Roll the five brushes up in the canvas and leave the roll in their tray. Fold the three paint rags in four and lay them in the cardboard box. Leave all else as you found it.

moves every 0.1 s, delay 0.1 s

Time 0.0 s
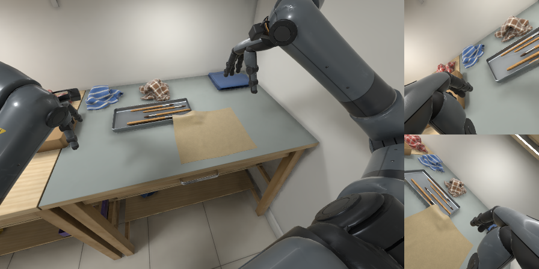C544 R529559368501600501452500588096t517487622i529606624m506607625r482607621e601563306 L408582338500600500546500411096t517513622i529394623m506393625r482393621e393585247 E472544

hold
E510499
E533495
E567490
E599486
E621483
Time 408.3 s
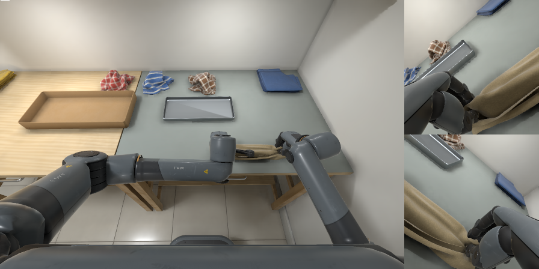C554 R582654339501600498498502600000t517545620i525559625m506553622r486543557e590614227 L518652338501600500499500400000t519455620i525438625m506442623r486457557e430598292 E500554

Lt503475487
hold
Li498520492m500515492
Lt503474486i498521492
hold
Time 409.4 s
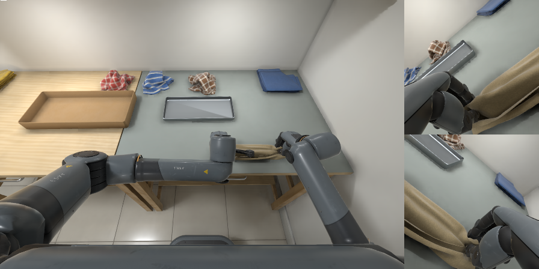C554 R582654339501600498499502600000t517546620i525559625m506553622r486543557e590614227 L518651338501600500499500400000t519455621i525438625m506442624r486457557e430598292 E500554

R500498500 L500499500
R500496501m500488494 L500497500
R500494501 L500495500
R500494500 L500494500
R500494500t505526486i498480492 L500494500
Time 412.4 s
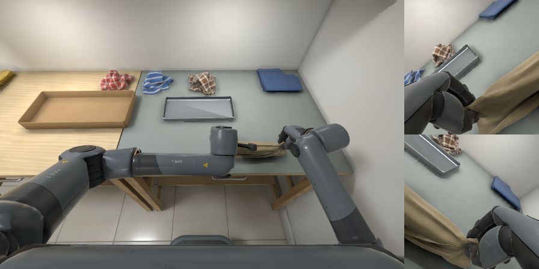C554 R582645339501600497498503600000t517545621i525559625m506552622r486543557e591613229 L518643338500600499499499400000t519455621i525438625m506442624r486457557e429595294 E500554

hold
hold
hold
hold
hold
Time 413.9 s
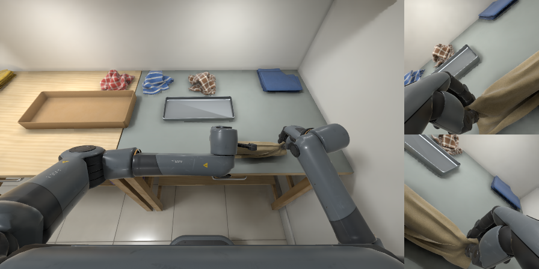C554 R582645339501600497498503600000t518545621i525559625m506552622r486543557e591613229 L517643338500600499499499400000t519455621i525438625m506442624r486457557e429595294 E500554

R489488513502500500500 L490487512502500500500
R490488513502500500500 L489488512502500500500
R490488512502500500500 L490489512502500500500
R490489512503500500500 L490489513503500500500
R487493515503500500500 L486492515503500500500
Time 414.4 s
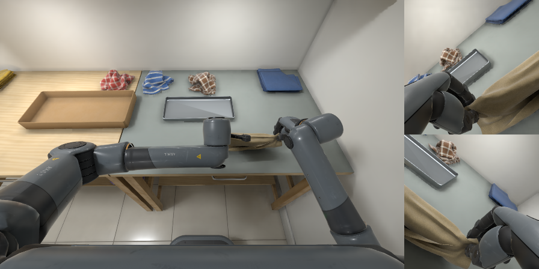C554 R576639346501600501498499600000t518545621i525559625m506552622r486543557e590614235 L512637345501600503499503400000t519455621i525438625m506442624r486457557e425592295 E500554

R484497518503500500500 L482496518503500500500
R481498520504500500500 L480498520503500500500
R481498520504500500500 L480499520504500500500e487492500
R482498520504500500500 L482499519504500500500
R482498520504500500500 L482498520504500500500
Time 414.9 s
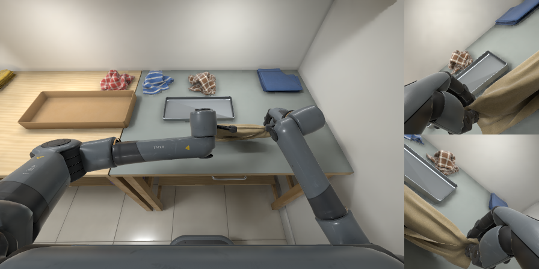C554 R567637356501600507498493600000t518545621i525559625m506552622r486543557e587615244 L503635355500600509499509400000t519455621i525438625m506442624r486457557e419589295 E500554

R481499520503500500500 L481498520503500500500
R481499521503500500500 L480498519503500500500
R480498520504500500500 L480498520504500500500
R480497519504500500500 L481498520504500500500
R480498520504500500500 L481499520503500500500
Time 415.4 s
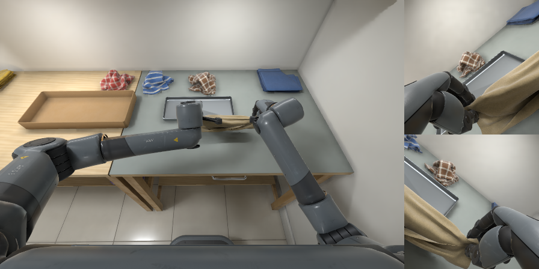C554 R557637367501599513499487599000t518545621i525559625m506552622r486543557e581616253 L493634366500599515499515401000t519455621i525438625m506442624r486457557e413586293 E500554

R481498520504500500500 L481499520503500500500e491493499
R481498520504500500500 L480499520504500500500e491493499
R482498519504500500500 L481498520504500500500e492494499
R483499518504500500500 L483499519504500500500
R485500518504500500500 L485499518504500500500
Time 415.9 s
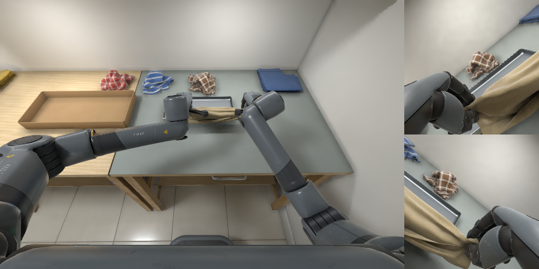C554 R547636378501598520499480598000t518545621i525559625m506552622r486543557e575615262 L483634377500598521499521402000t519455621i525438625m506442624r486457557e409583293 E500554

R486500518504500500500 L485500517504499500500
R487501517504500500500 L485500517504500499500
R486500517504500500500 L485500518504500499500
R486500516504500500500 L485500518504500500500
R486499517504500500500 L486500517504500500500
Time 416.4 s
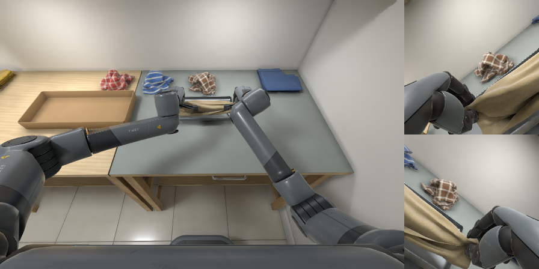C554 R539636388502597526499474597000t518545621i525559625m506552622r486543557e569614269 L475634387501596528499528404000t519455621i525438625m506442624r486457557e407583292 E500554

R485500518504500501500 L486501517504500500500
R484500518504499501500e496492514 L486501518504500500500e501498502
R485501517504499500500e501490515 L487501517504500500500e501498502
R490503515504500500500e499493512 L490501514504500500500
R493505511504501500500e495497507 L494504511504500500500
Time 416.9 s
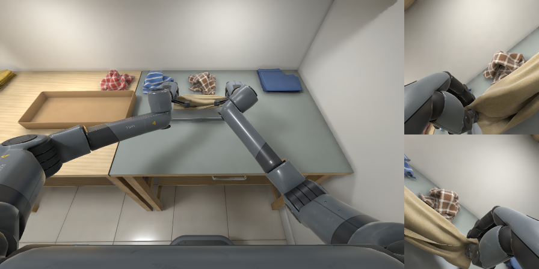C554 R531636398501595532498468595000t518545621i525559625m506552622r486543557e565610277 L467635396500594534499534406000t519455621i525438625m506442624r486457557e407582292 E500554

R494505509504500500500 L495505510504500500500
R494504509504500500500 L494505509503500500500
R494505509503500500500 L494505508503500500500
R495505508503500500500e498496506 L495505508503500500500
R497503505e502497504 L498504505
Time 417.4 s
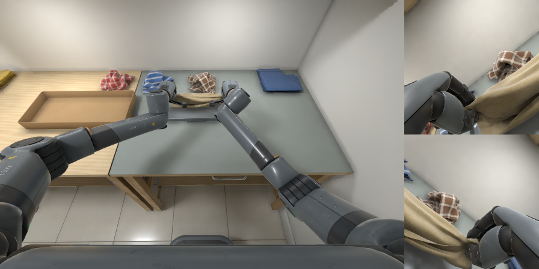C554 R528639404501592538498462592000t518545621i525559625m506552622r486543557e562609280 L464637401500592540499540408000t519455621i525438625m506442624r486457557e409584293 E500554

hold
hold
hold
hold
hold
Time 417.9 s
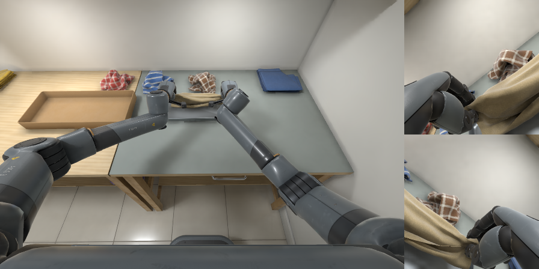C554 R528640405501592539498461592000t518545621i525559625m506552622r486543557e562608281 L464638402500591541499541409000t519455621i525438625m506442624r486457557e410585293 E500554

hold
hold
hold
hold
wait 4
R501503501501500500500 L500502500501500500500
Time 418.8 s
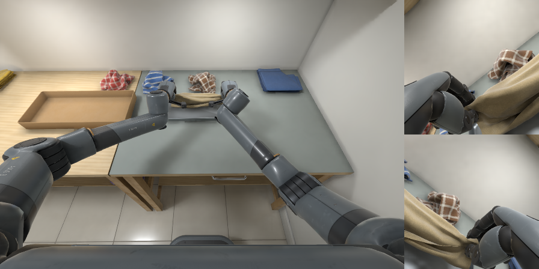C554 R528640404501592539498461592000t518545621i525559625m506552622r486543557e562608281 L464638402500591541499541409000t519455621i525438625m506442624r486457557e410585293 E500554

R501506501503500500500e504499500 L500506500502500500500
R500507501503500500500e506499500 L500508501503500500500
R500507501503500500500e504499500 L500507501503500500500
R500506502503500500500 L500506501503500499500
R500506501503500500500 L500506501
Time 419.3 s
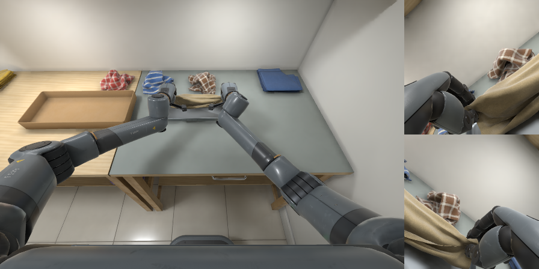C554 R528643405501590543498457590000t518545621i525559625m506552622r486543557e564608281 L464641403500590544499544410000t519455621i525438625m506442624r486457557e412588292 E500554

R500507501503500501500 L499507501502500500500
R499507501503500501500 L500505501503500500500
R500505499502500500500 L500505499
R500503496 L500504496
R500504495 L499504495
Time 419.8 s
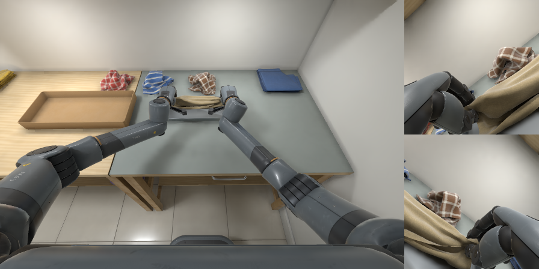C554 R528646406501588547499453588000t518545621i525559625m506552622r486543557e562609280 L464644403501588547499547412000t519455621i525438625m506442624r486457557e413591290 E500554

R500504495 L500503495
R500504495 L500503496
R500504495 L500503496
R500504496 L501503496
R500503496 L501504495
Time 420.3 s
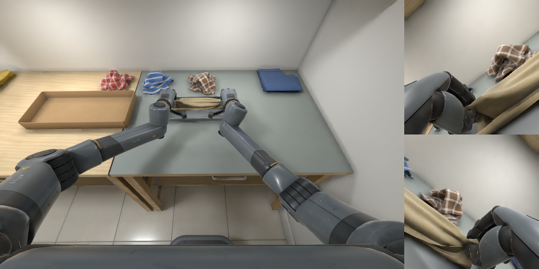C554 R528648403501588547499453588000t518545621i525559625m506552622r486543557e563610277 L464646401501588547499547412000t519455621i525438625m506442624r486457557e413592289 E500554

R501503495 L500504495
R501503494499500500500 L499503495499500500500
R500503494 L499502495
R500502495499500500500 L500502494499500500500
R500502495 L500502494499500500500
